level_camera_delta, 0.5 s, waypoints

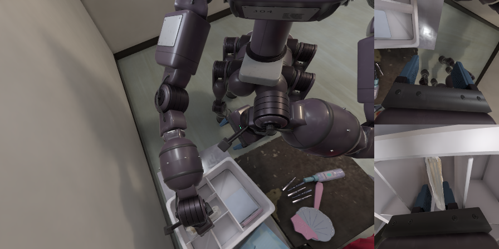R -50 693 17, 8 99 -11, -55 13 83, 28. L 70 489 246, -38 91 17, -42 -33 85, 72. Camera 1217, -13 85 51, 99 15 0

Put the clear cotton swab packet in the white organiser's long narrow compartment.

R493495510522501515500 L500500500
